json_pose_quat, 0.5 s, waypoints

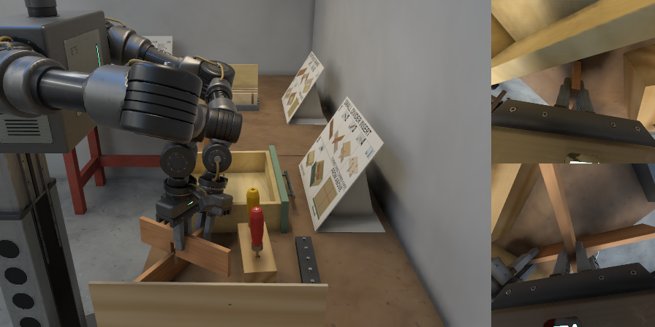R 379 -238 920, -2 -3 -100, -51 -86 4, 12. L 408 -132 860, -17 -29 -94, 86 -51 0, 12. Base. Camera 530 -995 1469, -1 91 -42, 100 2 0
{"right": {"position": [0.379, -0.238, 0.920], "rotation": [0.020, 0.965, -0.263, -0.007], "gripper": 0.012}, "left": {"position": [0.408, -0.132, 0.860], "rotation": [0.084, 0.856, 0.488, -0.150], "gripper": 0.012}, "base": [0.000, 0.000, 0.000]}

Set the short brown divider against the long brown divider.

{"right": {"position": [0.377, -0.239, 0.910], "rotation": [-0.003, 0.964, -0.266, -0.012], "gripper": 0.000}, "left": {"position": [0.407, -0.132, 0.860], "rotation": [0.084, 0.855, 0.489, -0.150], "gripper": 0.000}}
